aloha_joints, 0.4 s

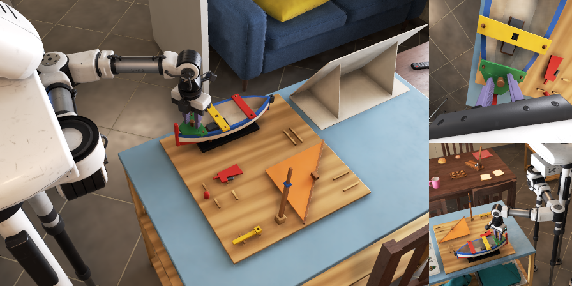R joints -89 89 89 120 -90 -91 -61, 607 208 121, 0 1 -100, 50 -86 -1, 29. Torso joints 680. Base. Camera 243 -633 1073, 30 58 -76, 88 -47 -1
[-1.558, 1.562, 1.553, 2.091, -1.569, -1.596, -1.059, 0.27, 0.680, 0.000, 0.000, 0.000]

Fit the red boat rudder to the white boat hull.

[-1.524, 1.620, 1.464, 2.173, -1.652, -1.606, -1.022, 0.22, 0.671, 0.000, 0.000, 0.000]
